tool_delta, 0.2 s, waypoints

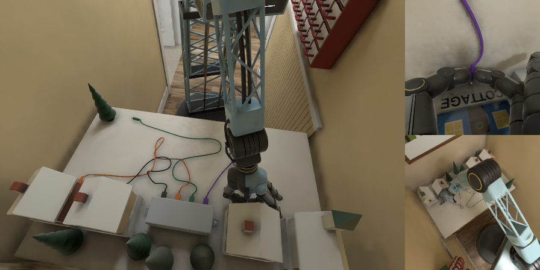R 167 650 155, 18 93 -32, 96 -23 -13, 3, tips 0 -15 158, 30 102 174, 0 12 161, -30 95 177. Base. Camera 676, 2 84 54, 100 -2 0

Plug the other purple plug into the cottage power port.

R498498500500500500497t500507496i500505496m500491495r500499500
